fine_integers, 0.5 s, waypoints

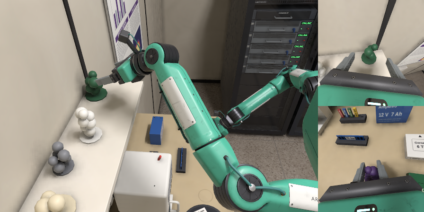R 485 -397 68, 71 21 -67, 28 -96 -1, 33. L 835 -30 731, 84 -30 -46, -34 -94 0, 91. Camera 581 615 1158, 12 -75 -65, -99 -12 -5
48471,-39672,6825,-27411,-3860,-12138,3256,83513,-2962,73079,25010,-4442,15272,9100

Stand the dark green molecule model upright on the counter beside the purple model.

47531,-40095,8657,-27411,-3846,-12109,7673,89082,-4838,67840,24943,-4409,15315,9100
